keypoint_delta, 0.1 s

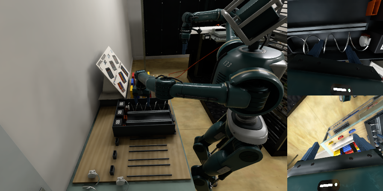R 279 332 1080, 0 100 0, -33 0 -94, 110. L -38 600 817, 0 100 -2, -96 0 29, 72. Base. Camera 678, -3 55 84, 100 5 0

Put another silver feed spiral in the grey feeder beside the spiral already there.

L500482500500500500499500499 B500500500
